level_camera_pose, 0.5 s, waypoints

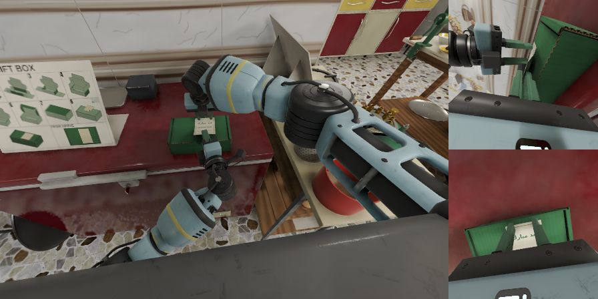R -76 439 507, -3 94 34, 100 0 8, 36. L -67 432 402, -30 4 95, 0 100 -4, 7. Base. Head -8 52. Camera 521, 0 79 62, 100 0 0
R481610377497594534600500508036 L483608351470504595500600496007 B500500500 E500500

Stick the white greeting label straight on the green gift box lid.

R481611377498594534600500508036 L484608344470504595500600496011
